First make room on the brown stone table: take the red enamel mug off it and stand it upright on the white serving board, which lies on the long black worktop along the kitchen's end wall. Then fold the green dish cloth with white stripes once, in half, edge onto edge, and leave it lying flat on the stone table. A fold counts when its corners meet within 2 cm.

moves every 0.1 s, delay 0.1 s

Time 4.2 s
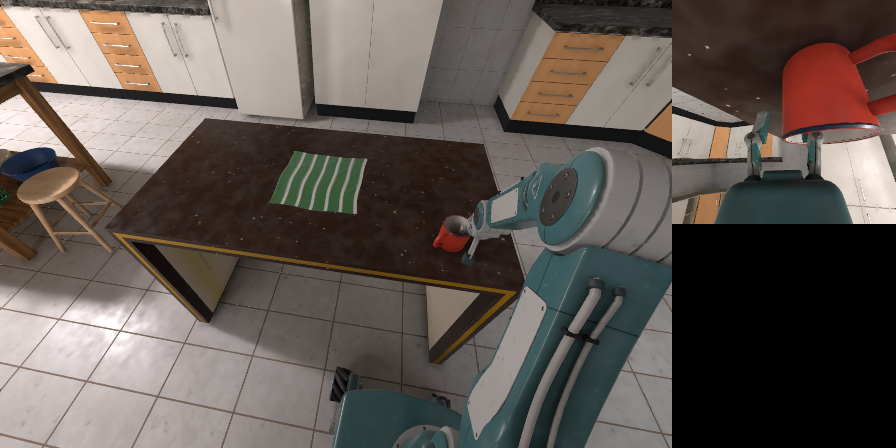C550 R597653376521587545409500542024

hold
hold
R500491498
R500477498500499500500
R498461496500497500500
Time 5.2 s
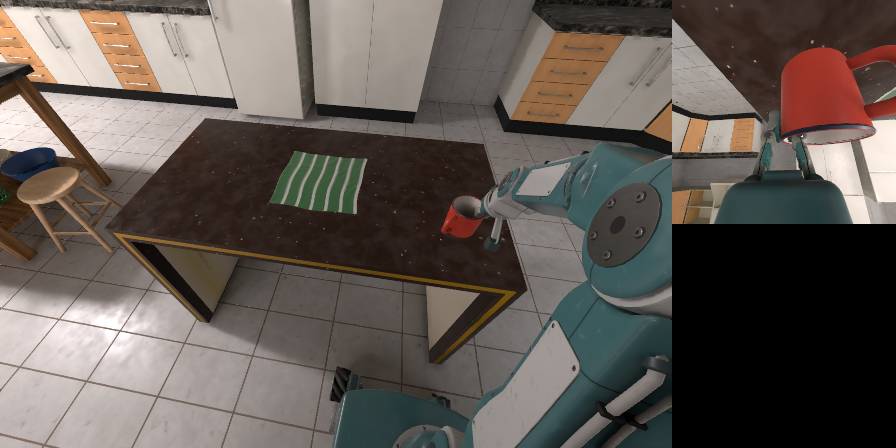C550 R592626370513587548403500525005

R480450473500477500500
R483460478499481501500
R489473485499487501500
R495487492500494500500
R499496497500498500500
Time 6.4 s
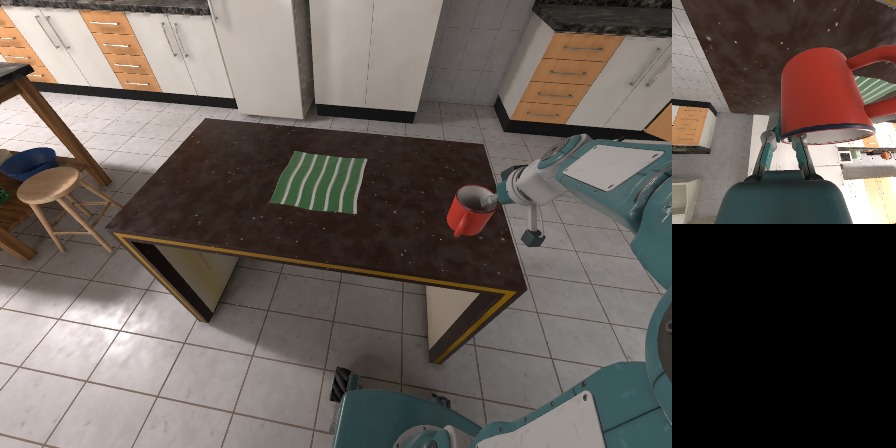C550 R582603358494587549401500487005

B502479502
B503472502
B503467502
B504462502
B505457502
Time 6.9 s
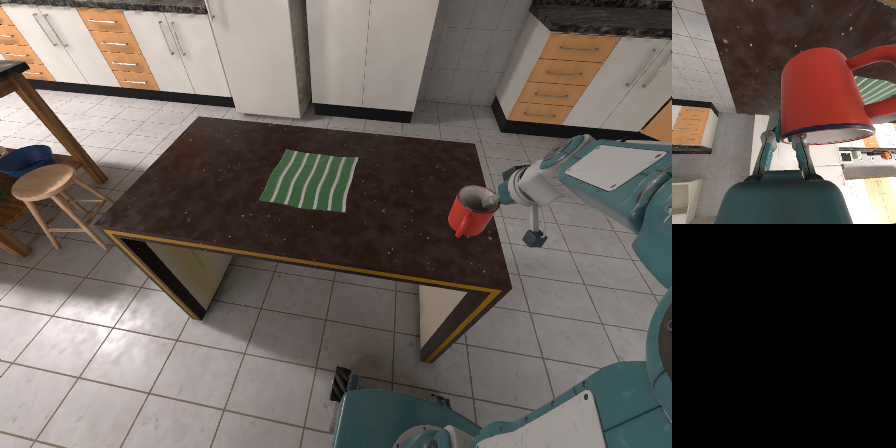C550 R583603357494587549401500487005

B505452503
B505448503
B506444503
B507440504
B507436504
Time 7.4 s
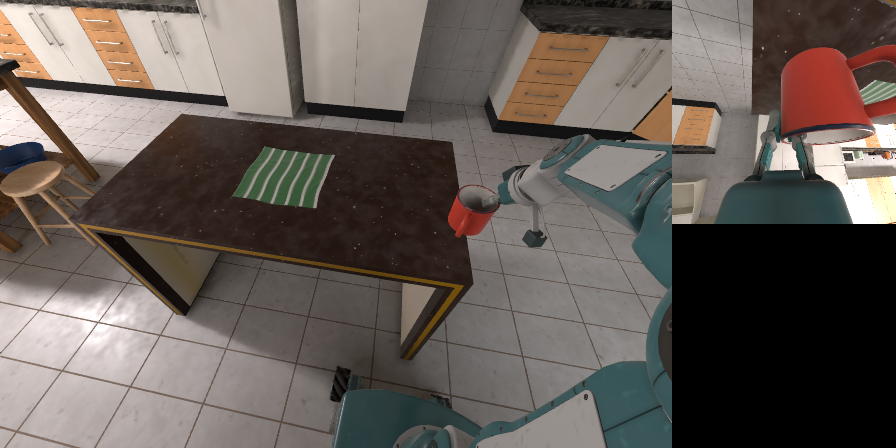C550 R583603358494587549401500487005

B507434504
B507432504
B507430504
B507429504
B508429504
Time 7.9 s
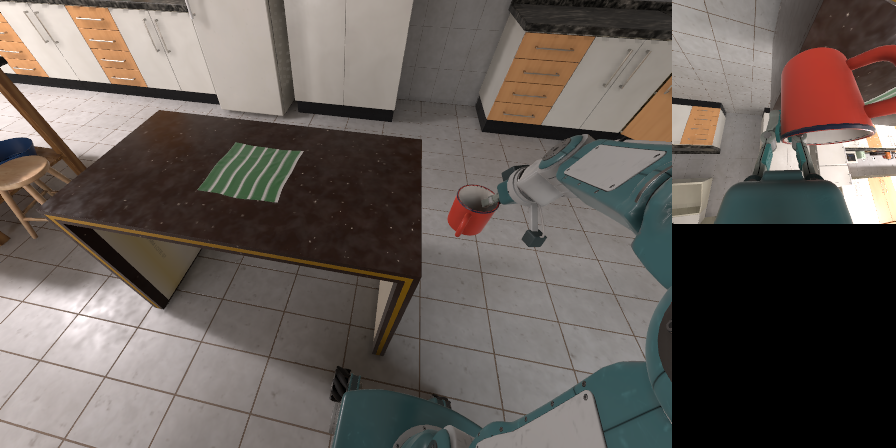C550 R583603358494587549401500487005

B508429504
B508429504
B507430504
B507432504
B507434504
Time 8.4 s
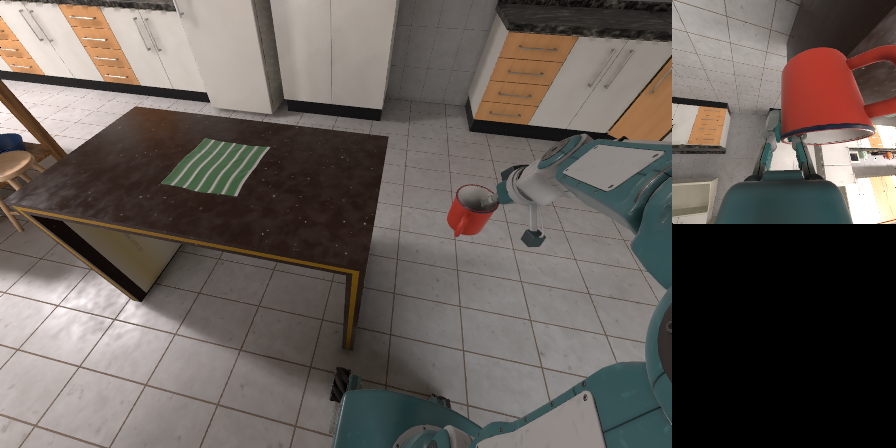C550 R582603358494587549401500487005

B507437504
B506440504
B506444503
B506448503
B505452503
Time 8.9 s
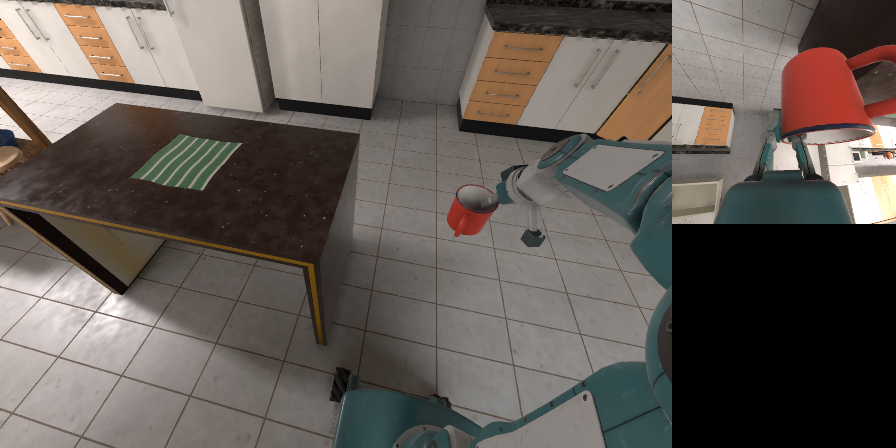C550 R582603358494587549401500487005

B504457503
B504463502
B503468502
B503474502
B502480501
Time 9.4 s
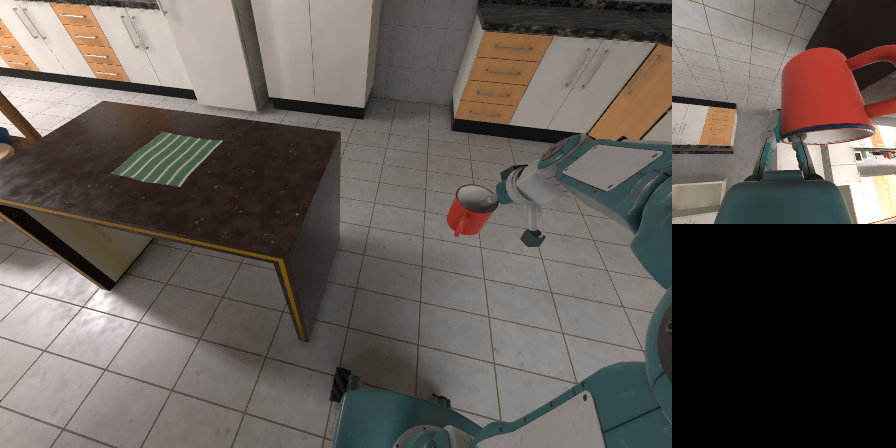C550 R582603358494587549401500487005

B502486500
B501492500
B501496500
B503496498
B507492495
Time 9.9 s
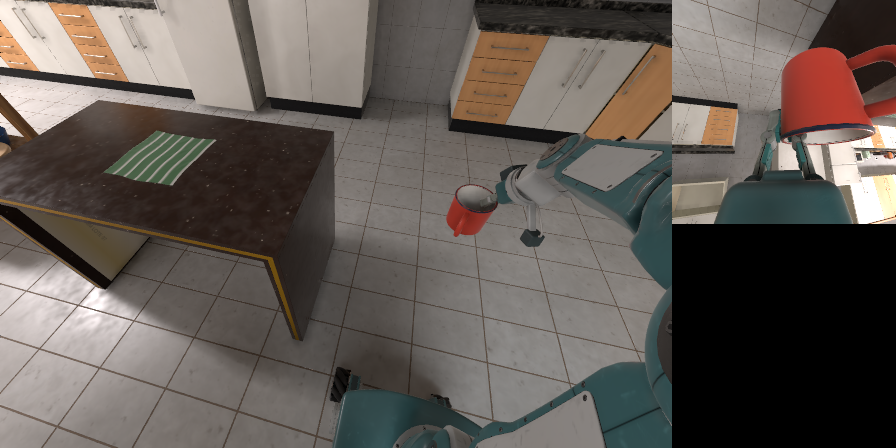C550 R581603358494587549401500487005

B511486491
B516479488
B520474486
R503499499500500501500 B523471483
B526467479
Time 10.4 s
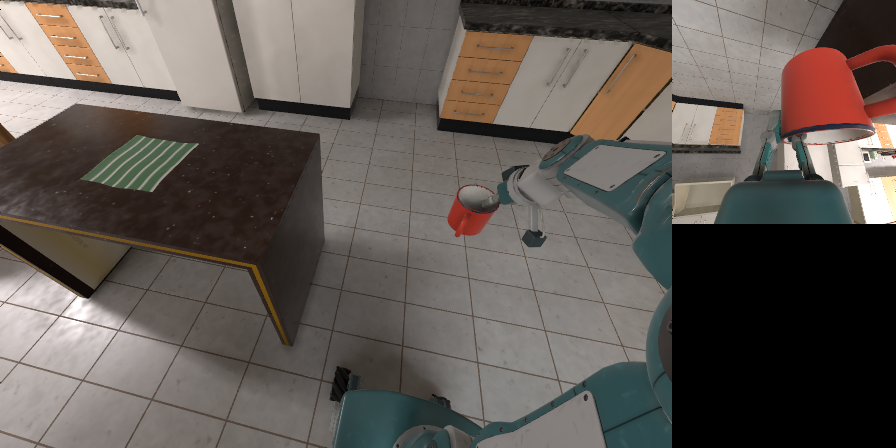C550 R583603358494587549401500487005

R501498499 B530463477
B533459475
B535455473
B537452471
B539450470
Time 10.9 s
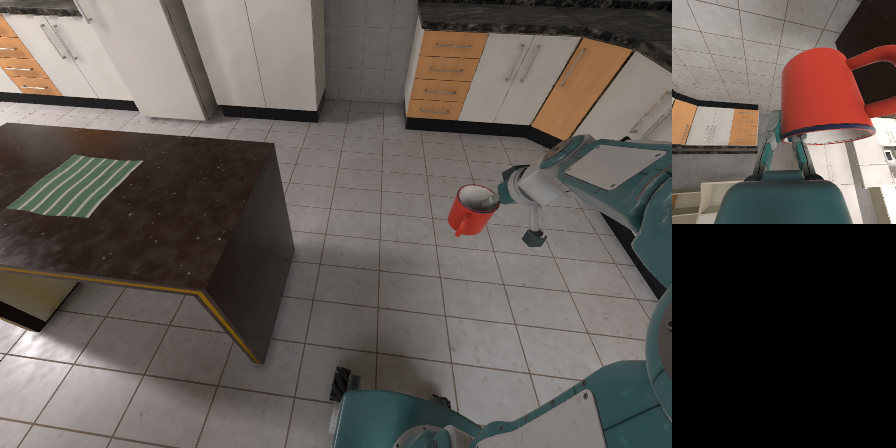C550 R583603358494587549401500487005

B541448468
B542446467
B543444466
B543443466
B544443466
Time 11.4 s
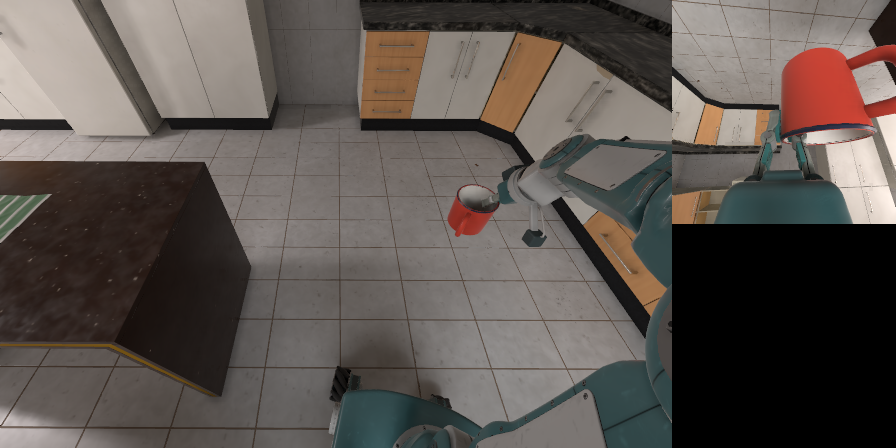C550 R583603358493587549401500487005

B544444466
B543445467
B542446467
B540447468
B539450470
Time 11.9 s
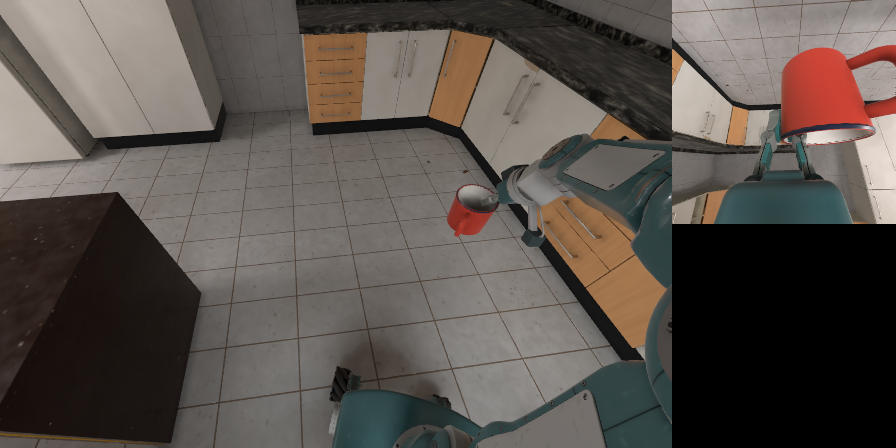C550 R582603358493587549401500487005

B537453472
B534456473
B531460475
B529463478
B526468480
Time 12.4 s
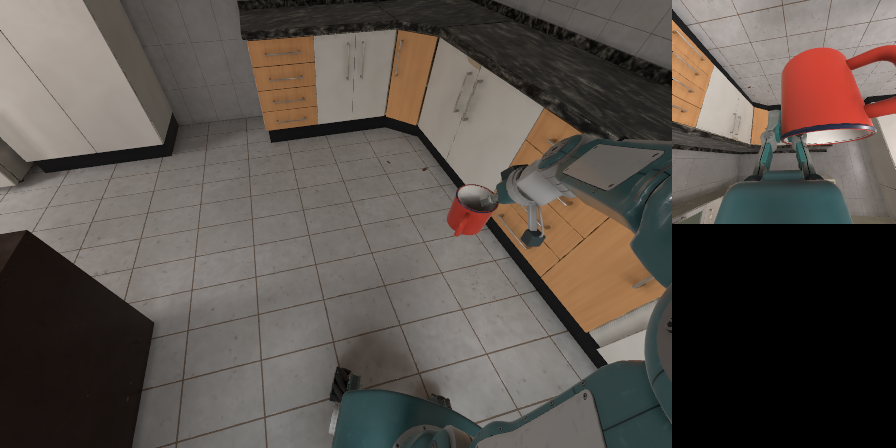C550 R582603358493587549401500487005

B522472483
B518477486
B514482489
B510488492
B506493495
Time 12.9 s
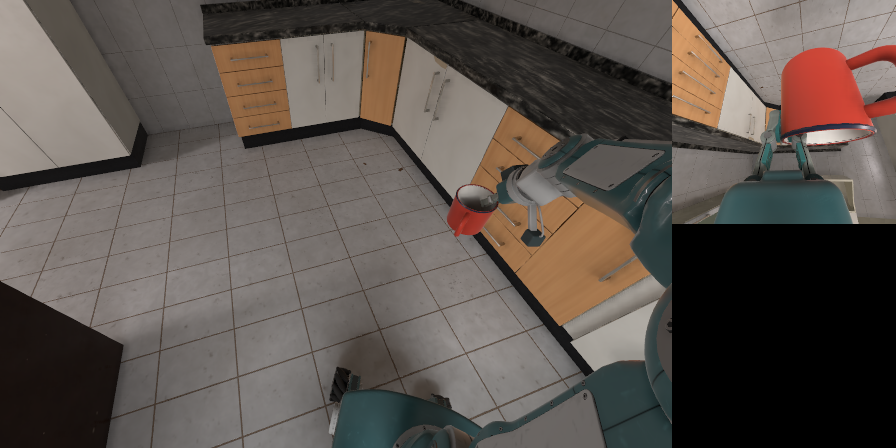C550 R582603358493587549401500487005

B503497498
B504498497
B510497491
B517495484
B524492478
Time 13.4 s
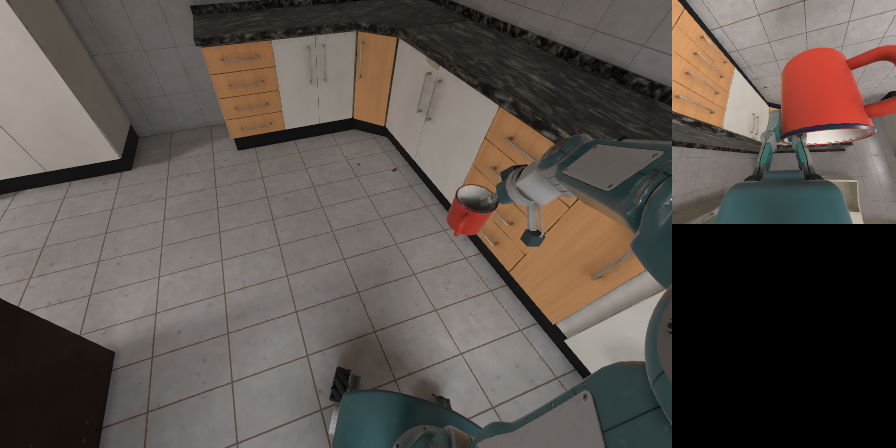C550 R582603358494587549401500487005

B530490473
B536488467
B541487462
B546485457
B551483452
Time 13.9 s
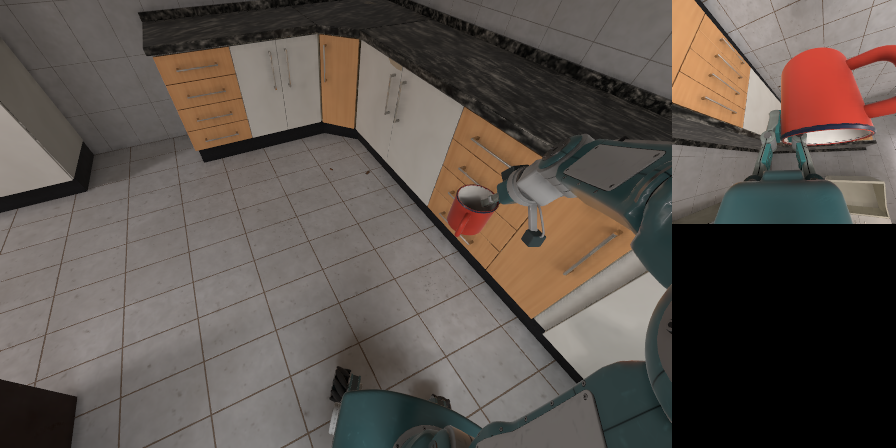C550 R582603358494587549401500487005

B555481448
B558480445
B561478442
B563477440
B565477439
